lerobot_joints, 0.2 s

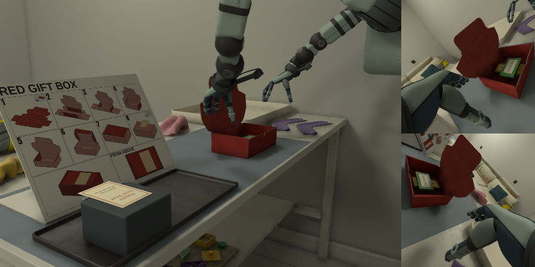R joints 123 56 20 99 6 -14 -73, 507 -295 923, -7 16 -98, 85 52 3, 81, tips 13 -11 103, 17 86 105, 3 89 106, -10 90 102. L joints 124 31 7 117 -21 14 -48, 482 152 931, 0 -31 -95, -90 41 -13, 81, tips 13 11 103, 18 -87 105, 3 -90 105, -11 -90 102. Torso joints 785. Base. Camera -68 1041 1123, 56 -79 -23, -82 -58 1
{"right_j1.pos": 123.2, "right_j2.pos": 55.8, "right_j3.pos": 19.8, "right_j4.pos": 98.8, "right_j5.pos": 5.6, "right_j6.pos": -14.1, "right_j7.pos": -72.6, "right_grip.pos": 100, "right_thumb_x.pos": 12.8, "right_thumb_y.pos": -10.8, "right_thumb_z.pos": 103.1, "right_index_x.pos": 17.4, "right_index_y.pos": 85.6, "right_index_z.pos": 105.3, "right_middle_x.pos": 3.5, "right_middle_y.pos": 89.3, "right_middle_z.pos": 105.6, "right_ring_x.pos": -10.3, "right_ring_y.pos": 90.2, "right_ring_z.pos": 102.4, "left_j1.pos": 124.2, "left_j2.pos": 31.0, "left_j3.pos": 7.3, "left_j4.pos": 117.0, "left_j5.pos": -20.6, "left_j6.pos": 14.2, "left_j7.pos": -48.0, "left_grip.pos": 100, "left_thumb_x.pos": 12.8, "left_thumb_y.pos": 10.8, "left_thumb_z.pos": 103.0, "left_index_x.pos": 17.5, "left_index_y.pos": -86.5, "left_index_z.pos": 105.1, "left_middle_x.pos": 3.4, "left_middle_y.pos": -89.8, "left_middle_z.pos": 105.2, "left_ring_x.pos": -10.6, "left_ring_y.pos": -90.1, "left_ring_z.pos": 102.1, "t1.pos": 785.1, "forward.pos": 0.0, "left.pos": 0.0, "turn_left.pos": 0.0}

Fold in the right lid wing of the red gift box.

{"right_j1.pos": 123.1, "right_j2.pos": 55.8, "right_j3.pos": 19.8, "right_j4.pos": 98.8, "right_j5.pos": 5.5, "right_j6.pos": -14.1, "right_j7.pos": -72.5, "right_grip.pos": 100, "right_thumb_x.pos": 13.1, "right_thumb_y.pos": -10.4, "right_thumb_z.pos": 103.3, "right_index_x.pos": 17.5, "right_index_y.pos": 88.8, "right_index_z.pos": 104.4, "right_middle_x.pos": 3.4, "right_middle_y.pos": 89.6, "right_middle_z.pos": 105.5, "right_ring_x.pos": -10.3, "right_ring_y.pos": 90.4, "right_ring_z.pos": 102.4, "left_j1.pos": 124.1, "left_j2.pos": 31.0, "left_j3.pos": 7.4, "left_j4.pos": 116.8, "left_j5.pos": -20.6, "left_j6.pos": 14.1, "left_j7.pos": -47.9, "left_grip.pos": 100, "left_thumb_x.pos": 12.9, "left_thumb_y.pos": 10.9, "left_thumb_z.pos": 103.0, "left_index_x.pos": 17.7, "left_index_y.pos": -88.6, "left_index_z.pos": 104.6, "left_middle_x.pos": 3.3, "left_middle_y.pos": -89.3, "left_middle_z.pos": 105.5, "left_ring_x.pos": -10.7, "left_ring_y.pos": -90.5, "left_ring_z.pos": 101.9, "t1.pos": 785.1, "forward.pos": -9.2, "left.pos": -53.8, "turn_left.pos": 3.8}
